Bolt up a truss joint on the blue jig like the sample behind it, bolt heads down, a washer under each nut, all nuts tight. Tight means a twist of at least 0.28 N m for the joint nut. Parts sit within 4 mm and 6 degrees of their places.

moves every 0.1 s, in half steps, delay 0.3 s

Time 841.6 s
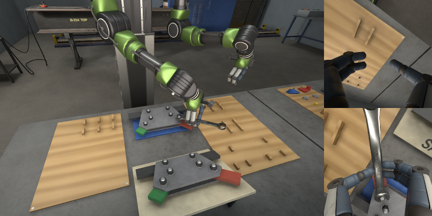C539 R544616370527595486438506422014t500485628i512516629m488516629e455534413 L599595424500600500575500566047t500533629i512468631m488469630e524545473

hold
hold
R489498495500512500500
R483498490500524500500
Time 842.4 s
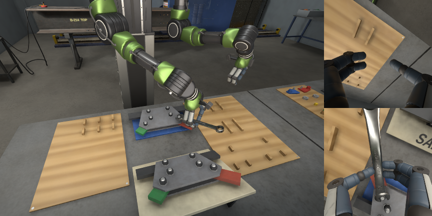C539 R543616367524596483428506431014t500485628i512516629m488516629e452536415 L599595424500600500575500566047t500533629i512468631m488469630e524545473

hold
hold
R499498504500494500500
R506498509500486500500
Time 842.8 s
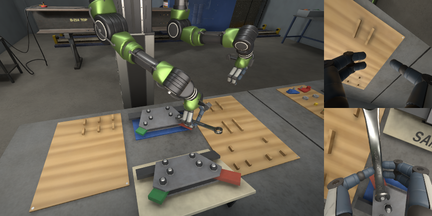C539 R542616367524596483427506432014t500485628i512516629m488516629e451536416 L599595424500600500575500566047t500533629i512468631m488469630e524545473

R511496508
R515494503501490498500
R517490497
R518486496
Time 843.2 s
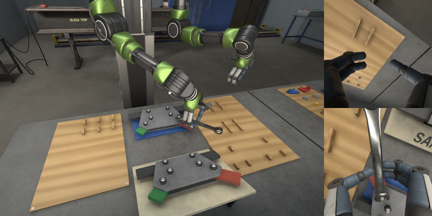C539 R543617367524596484429506430014t500485628i512516629m488516629e452536415 L599595424500600500575500566047t500533629i512468631m488469630e524545473

R517480493
R517476493
R512464494
R505452496
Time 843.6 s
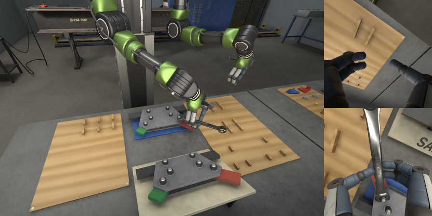C539 R546615367526595485431507428014t500485628i512516629m488516629e455534413 L599595424500600500575500566047t500533629i512468631m488469630e524545473

R500442500
R492438501
R470442501499496502500
R444452496499492504500
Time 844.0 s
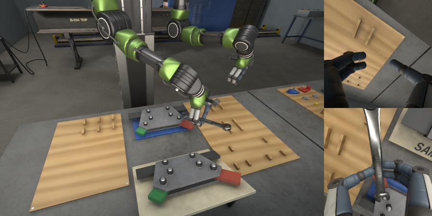C539 R548609366526595485432507427014t500485628i512516629m488516629e455533413 L599595424500600500575500566047t500533629i512468631m488469630e524545473

R415468491501488506500
R397482490501486508500
R387492490501484508500
R384494490501482508500
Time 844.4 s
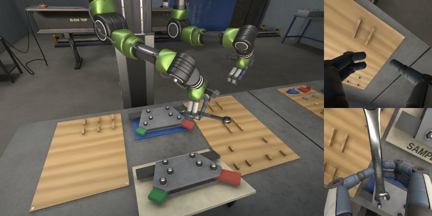C539 R543602366525596485433506426014t500485628i512516629m488516629e452536415 L599595424500600500575500566047t500533629i512468631m488469630e524545473

R382496489500482510500
R381496488500482510500
R381496488500482510500
R381496488500482510500
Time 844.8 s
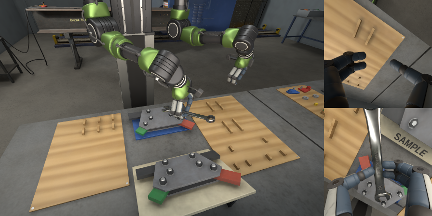C539 R526600364522597488440504420014t500485628i512516629m488516629e443539418 L599595424500600500575500566047t500533629i512468631m488469630e525545473

R381498488500482510500
R378498488500484510500
R378498488500484510500
R383498492500484510500
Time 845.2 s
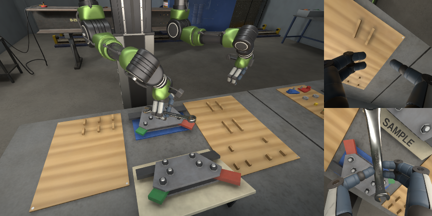C539 R505600361518598490449501414014t500485628i512516629m488516629e434542421 L599595424500600500575500566047t500533629i512468631m488469630e525545473

R415498495500488507500
R451498499
hold
hold
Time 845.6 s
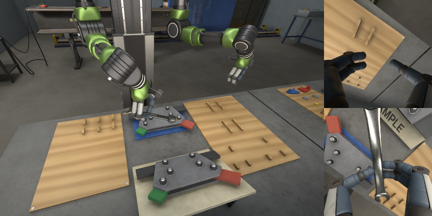C539 R487600359515598491456498410014t500485628i512516629m488516629e429543424 L599595424500600500575500566047t500533629i512468631m488469630e525545473

R496498502
hold
R496498502497498500500
R490498500486492495500
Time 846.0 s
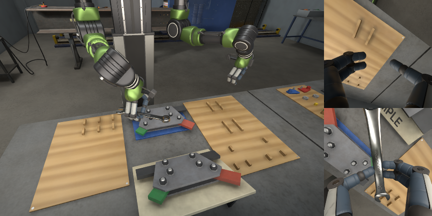C539 R484600359514599491458498409014t500485628i512516629m488516629e428543425 L599595424500600500575500566047t500533629i512468631m488469630e525545473

R480498500477486491500
R466498495473474490500
R454498492472464495500
R448498490474458499500
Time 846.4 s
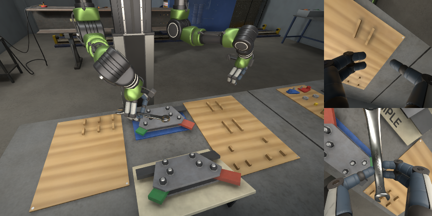C539 R483600359516598487460494408014t500485628i512516629m488516629e427544427 L599595424500600500575500566047t500533629i512468631m488469630e525545473

R447500489474456501500
R445500488475456504500
R442500488473456507500
R441500487473458510500
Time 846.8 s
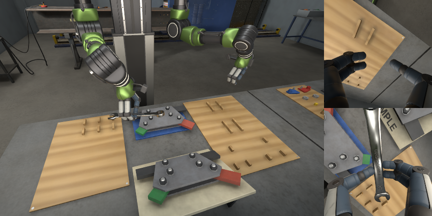C539 R477600357522595477477482404014t500485628i512516629m488516629e424545431 L599595424500600500575500566047t500533629i512468631m488469630e525545473

R442502488473458513500
R441500487477458515500
R441502487478456516500
R437500484480456520500
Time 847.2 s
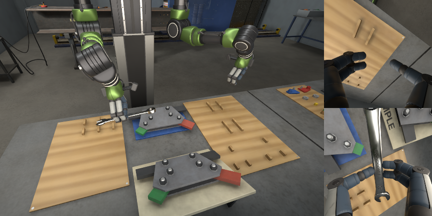C539 R468600355525592469501468405014t500485628i512516629m488516629e422545435 L599595424500600500575500566047t500533629i512468631m488469630e525545473

R436498483484456523500
R437498484487456525500
R437498484490458525500
R439500486494458525500
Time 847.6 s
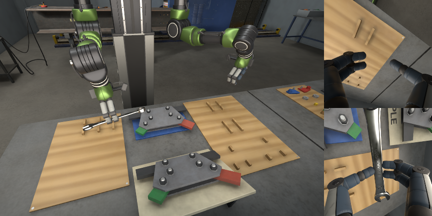C539 R459600352525590464526458413014t500485628i512516629m488516629e420545438 L599595424500600500575500566047t500533629i512468631m488469630e525545473

R440500484496456526500
R440500484500456527500
R440500481505456528500
R441502482510458527500
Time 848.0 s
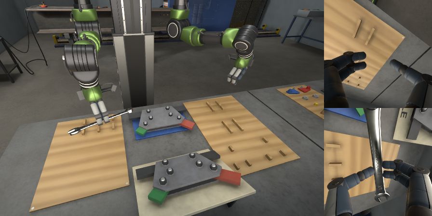C539 R448601349522591466554460426014t500485628i512516629m488516629e420545437 L599595424500600500575500566047t500533629i512468631m488469630e525545473

R442504481513458527500
R443508484515458523500
R444510482515456523500
R444512485515456521500
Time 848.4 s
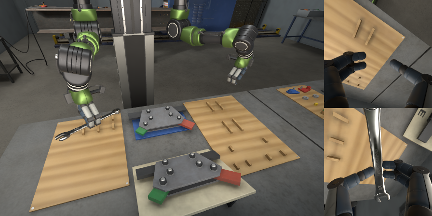C539 R440601346516595473573470439014t500485628i512516629m488516629e421545435 L599595424500600500575500566047t500533629i512468631m488469630e525545473

R444514482516456519500
R443516484518456516500
R444520482518454516500
R442522481518454513500
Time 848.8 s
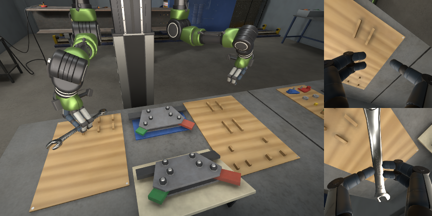C539 R430604343509599486590485459014t500485628i512516629m488516629e422544428 L599595424500600500575500566047t500533629i512468631m488469630e525545473

R444524482517454510500
R441524480514452508500
R440528481509452504500
R438544483503452502500
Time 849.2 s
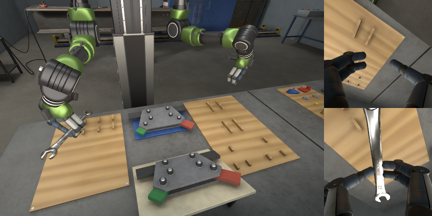C539 R422607340505600496598494479014t500485628i512516629m488516629e422544424 L599595424500600500575500566047t500533629i512468631m488469630e525545473

R443560486499456502500
R459580492497468500500
R478588496497482500500
R493582500t500514491i500490496m500489495
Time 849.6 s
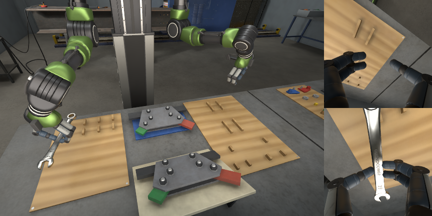C539 R411614337503600503600497508014t500485628i512516629m488516629e421543422 L599595424500600500575500566047t500533629i512468631m488469630e525545473

R499568502
R500552503
R500540503
R500528503
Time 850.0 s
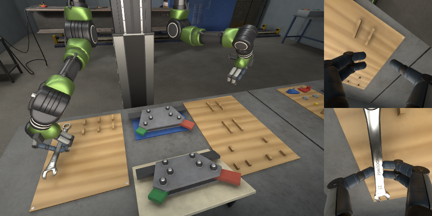C539 R408627336502600503599497516014t500485628i512516630m488516629e420543419 L599595424500600500575500566047t500533629i512468631m488469630e525545473

R500520503
hold
Rt500512492
hold
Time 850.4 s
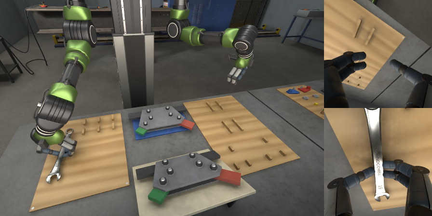C539 R409633336502600502599497516014t500485628i512516630m488516630e420542417 L599595424500600500575500566047t500533629i512468631m488469630e525545473

R499498502
hold
hold
Rt500507497i500494498m500494498
Rt500500501i500499500m500499500
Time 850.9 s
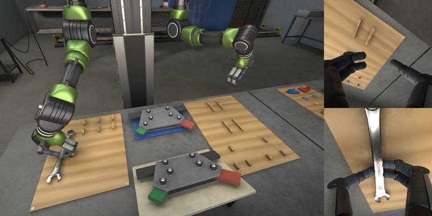C539 R409634336502600502599497516014t500485628i512517630m488516630e420542416 L599595424500600500575500566047t500533629i512468631m488469630e525545473

Rt500498500i500501500m500501500
Rt500497499i500502499m500502499
Rt500496499i500503499m500503499
R499500502t500491501i500508500m500508500
Rt500490501i500509500m500508500
